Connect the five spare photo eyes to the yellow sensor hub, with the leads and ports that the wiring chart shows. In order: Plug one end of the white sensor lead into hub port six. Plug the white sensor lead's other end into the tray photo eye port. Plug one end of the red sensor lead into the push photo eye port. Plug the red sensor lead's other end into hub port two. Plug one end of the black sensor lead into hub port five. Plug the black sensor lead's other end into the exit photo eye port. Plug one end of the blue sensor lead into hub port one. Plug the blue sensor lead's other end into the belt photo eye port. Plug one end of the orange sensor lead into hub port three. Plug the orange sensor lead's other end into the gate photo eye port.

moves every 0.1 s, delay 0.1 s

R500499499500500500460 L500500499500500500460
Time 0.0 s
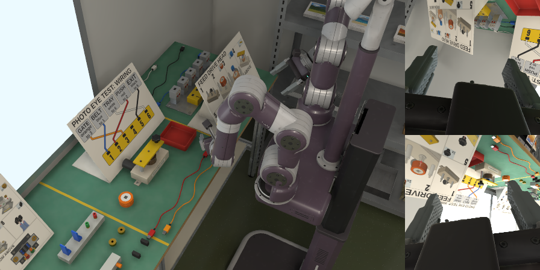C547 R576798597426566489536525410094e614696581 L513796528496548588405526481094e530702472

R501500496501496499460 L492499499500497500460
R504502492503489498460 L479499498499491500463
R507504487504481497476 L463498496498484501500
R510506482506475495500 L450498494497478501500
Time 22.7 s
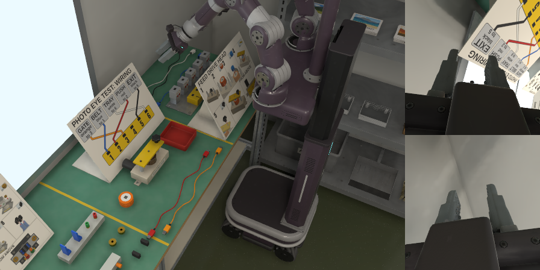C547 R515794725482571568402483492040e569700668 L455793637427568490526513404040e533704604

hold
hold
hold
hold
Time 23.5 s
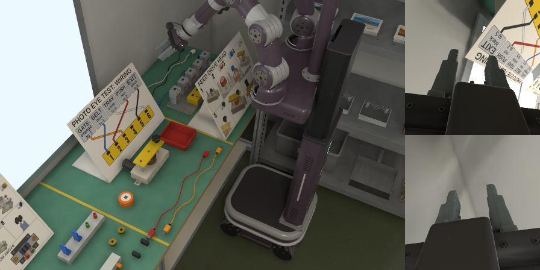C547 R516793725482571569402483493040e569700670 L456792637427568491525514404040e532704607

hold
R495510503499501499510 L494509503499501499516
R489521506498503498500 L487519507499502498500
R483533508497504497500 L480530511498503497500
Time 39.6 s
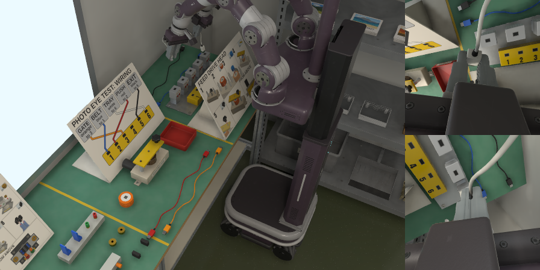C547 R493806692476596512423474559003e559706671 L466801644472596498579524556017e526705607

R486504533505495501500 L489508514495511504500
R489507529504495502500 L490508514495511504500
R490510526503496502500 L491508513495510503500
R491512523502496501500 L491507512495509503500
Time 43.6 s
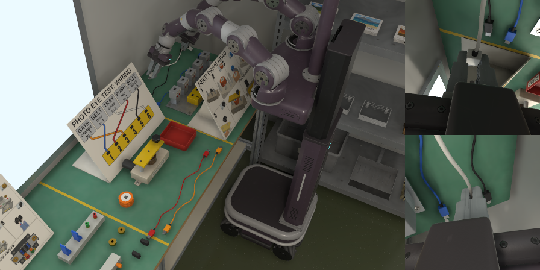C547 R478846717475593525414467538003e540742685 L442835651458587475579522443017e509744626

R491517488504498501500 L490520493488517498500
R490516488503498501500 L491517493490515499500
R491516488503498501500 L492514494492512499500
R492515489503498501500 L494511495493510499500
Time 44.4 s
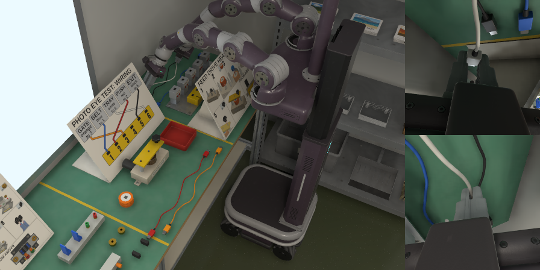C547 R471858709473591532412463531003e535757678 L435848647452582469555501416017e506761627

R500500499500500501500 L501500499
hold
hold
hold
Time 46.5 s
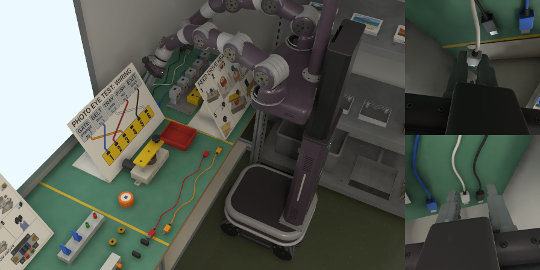C547 R477850720486588545403478514050e536754679 L435848647452582469554500416017e506762627

R514498526512493486500
R510498519510495490500
R507499513507496493500
R505499508504498496500
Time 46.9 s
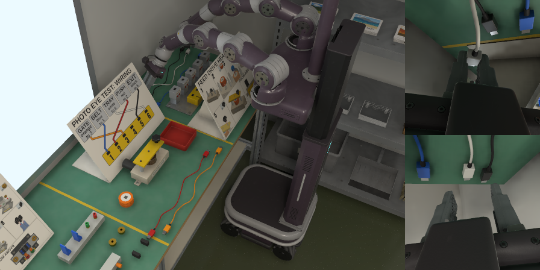C547 R483850732498581559400496501050e535759681 L435848647452582469554500416017e506762627

R503499503502499498500
hold
hold
hold
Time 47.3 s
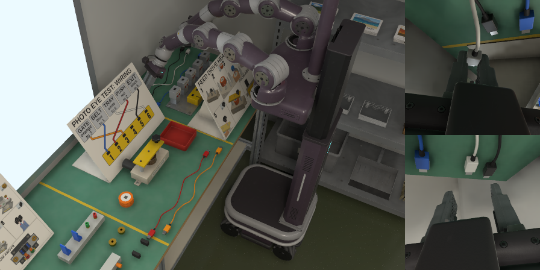C547 R483850734499579561400500498050e535761682 L435848647452582469554500416017e506762627

hold
R500507501500500501489
R500516503
R499522504
R499522504501500500500
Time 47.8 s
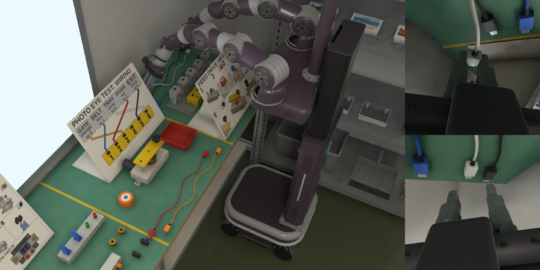C547 R483854735499579561400500499039e535764682 L435848647452582469554500416017e506762627

R500519503
R500513502
R501510502500500501500
R501508501
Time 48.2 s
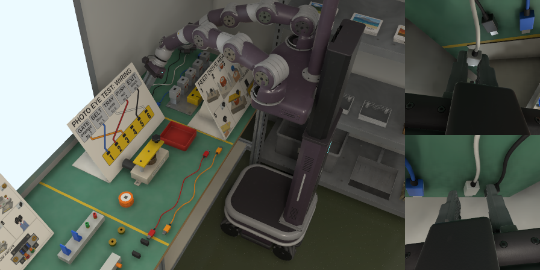C547 R482862736500579562400500499039e535775683 L435848647452582469554500416017e506762627

R501504501
hold
R501501500
R501501500500500500461
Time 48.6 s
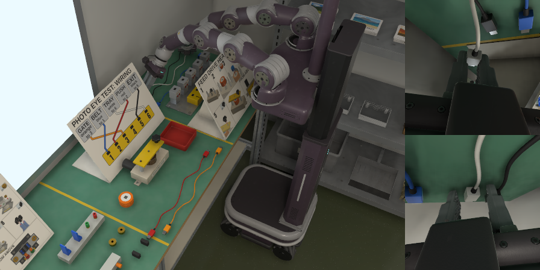C547 R482864737499579562400500499040e536778683 L435848647452582469554500416017e506762627

hold
hold
hold
hold
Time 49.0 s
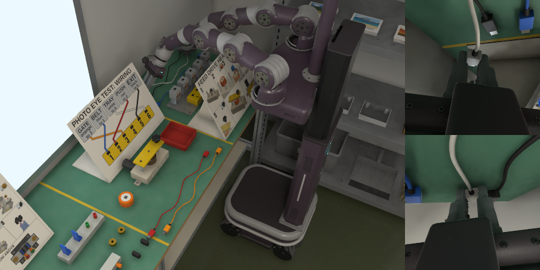C547 R482864737499579562400500499017e536778683 L435848647452582469554500416017e506763627

hold
hold
R501490497500504504500 L502495502504496502500
R499479494499508508500 L504490506508491504500
R496465491498512512500 L507485509511486505500
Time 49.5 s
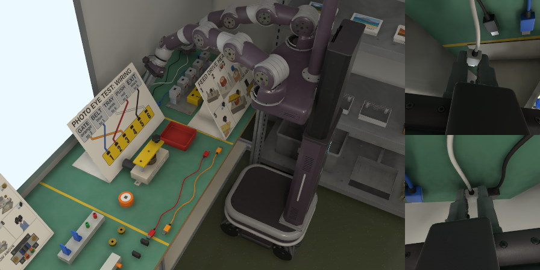C547 R482862736498579562400496503017e535776683 L435847648451582470557504418017e506762627

R497457488497516515500 L509481509514482506500
R500453487495520517500 L511477509516479505500
R503453488493523517500 L513474507517477504500
R506456489491524517500 L515471505518476502500
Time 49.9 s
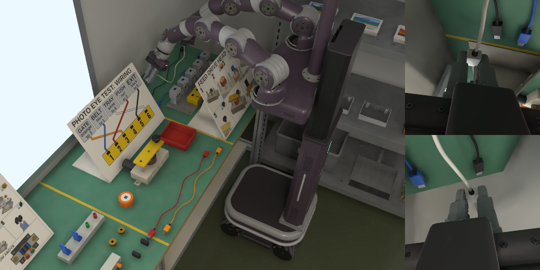C547 R481845732495581558407475527017e536758681 L439839652452584475576525440017e508753627

R510460490490525517500 L517469503519475501500
R512462491489525517500 L517468502519475500500
R513463492488526516500 L518467501518474499500
R514465491488525515500 L520469501518474498500
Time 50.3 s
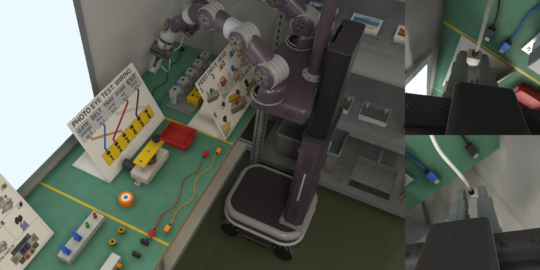C547 R484829728493587548432460561017e541739681 L445826654458589483590538479017e511738625

R516467490488525515500 L521469501518475498500
R519468489487526515500 L525470501517474498500
R522469488487526514500 L529471501517474498500
R526470486487526513500 L533473502516474497500
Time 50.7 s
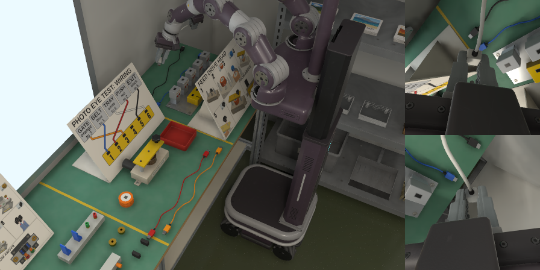C547 R491815724488593535469463587017e549724682 L455814655465593493590536524017e516723619

R529472485487527512500 L537475502516474496500
R532475483487527511500 L541477502515473495500
R534478483487525509500 L543479502514474494500
R533481483487523508500 L543482502513477494500
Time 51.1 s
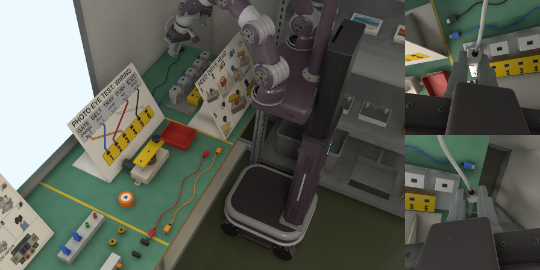C547 R503805718482595524510477597017e562710680 L470804656470595502574522563017e526710614

R532483483488521507500 L540484502511479494500
R528486485490518506500 L535487501509483495500
R523489488492515504500 L528490501507486496500
R517493491494511502500 L520493500505490497500
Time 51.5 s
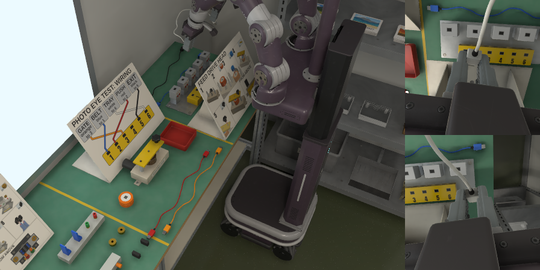C547 R515798712478596515539495592017e574701676 L486798657475596510554506584017e535702608

R511495494496507502500 L513495500504494497500
R506497496 L507498500502497498500
hold
L502499499
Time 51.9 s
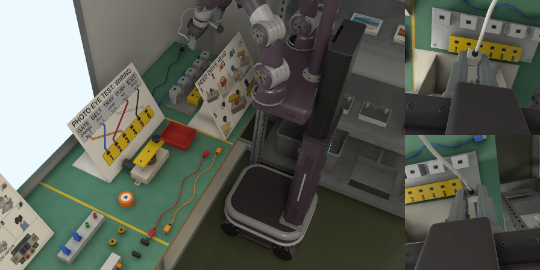C547 R519797710477597512546500589017e579699675 L491796657477597512547500588017e539700606

hold
L501499499
B499501500
B493506500
B482516501
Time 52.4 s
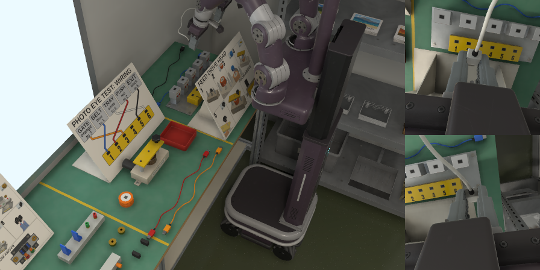C547 R519797710477597512546500589017e579699675 L491796657477597512547500588017e539700606

B471527502
B464533502
B463533502
B468529502
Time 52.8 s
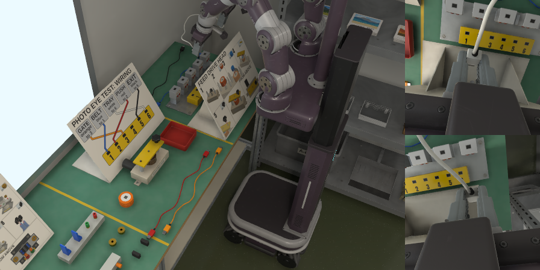C547 R524797696477597512546500589017e585698660 L496796643477597512547500589017e544699591

B478520502
hold
hold
hold
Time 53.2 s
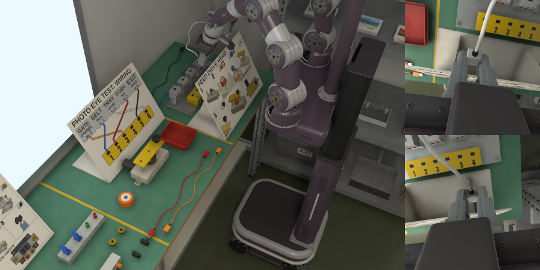C547 R529796682477596513546499589017e588699649 L501796628477596512546500589017e548700580

hold
hold
hold
hold
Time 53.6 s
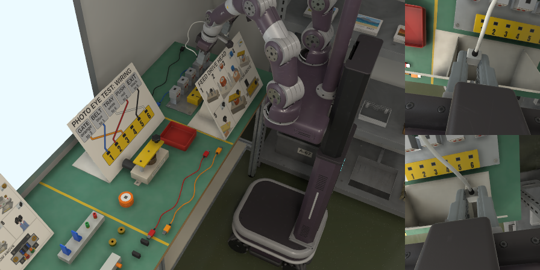C547 R528797684477597512546500589017e588698649 L500796631477597511546500589017e548699580

hold
hold
hold
hold
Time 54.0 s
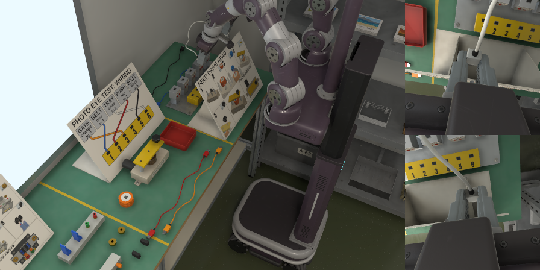C547 R528797684477597512546500589017e588699649 L500796631477597512546500589017e548700580

R500499499 L502499499
R494506502 L504499506
R485514506 L506500514
R476522511 L507500518
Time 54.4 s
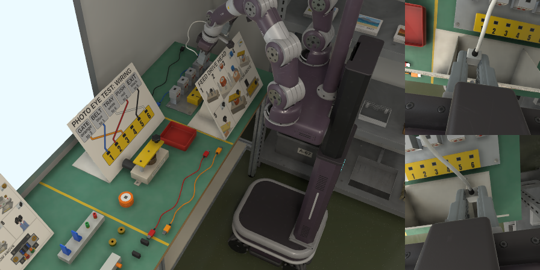C547 R527798684477597512546500589017e587699650 L501796631477597512546500589017e548700581

R471527514 L508500518
R467530515501500502500 L507499515501499500500
R465533515 L507499511
R466536515 L505499507
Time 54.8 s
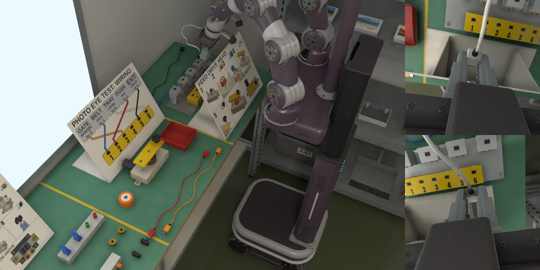C547 R515809690478597512546500589017e574709657 L503796639477597511545500589017e549702585

R470539513 L503499504
R480541508
R491541502500500500500
R504538496
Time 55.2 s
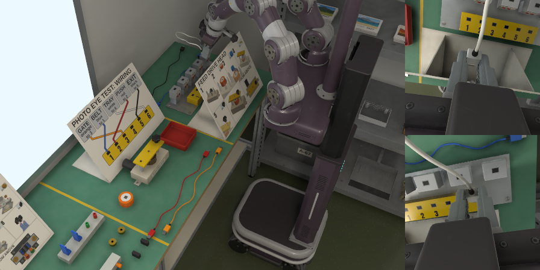C547 R503826696477597512546500589017e562725663 L504797642477597512545500589017e549702586

R514535492500500499500
R517528491500500499500
R516523491499500499500
R512516493499500499500
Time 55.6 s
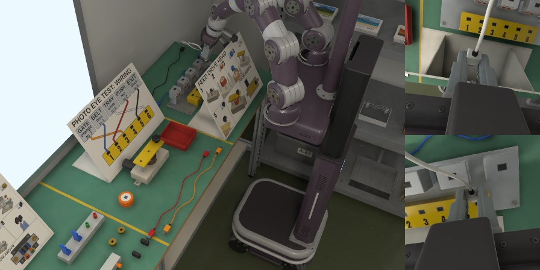C547 R506841694479597511546500589017e559734665 L505796642477597512545500589017e549702586

R509510495
R505504496
hold
hold
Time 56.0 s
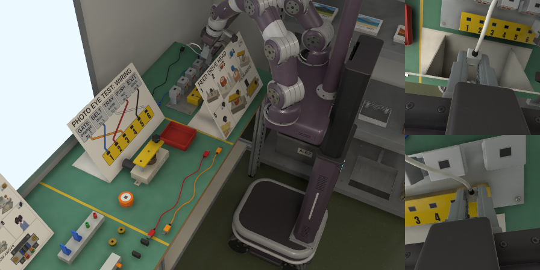C547 R510847692480597510546500589017e559736665 L505796642477597512545500589017e549702586

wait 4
R500499499
hold
hold
hold
R504502498
R506505497
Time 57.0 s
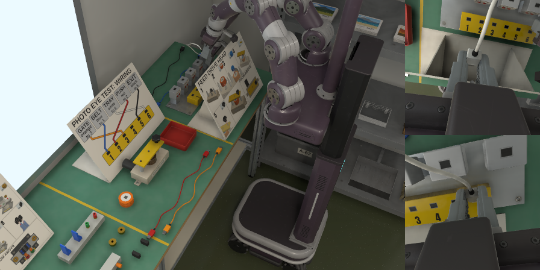C547 R510847692480597510546500589017e559736665 L505796642477597512545500589017e549702586

R505506498
R503505499
R502505499
R501505499
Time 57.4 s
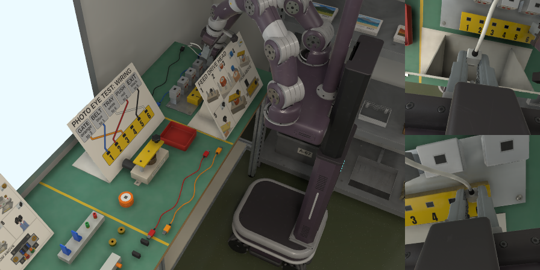C547 R511849691480597510546500589017e559737665 L505796642477597512545500589017e549702586

R501504500
R502501502
R503502503
hold
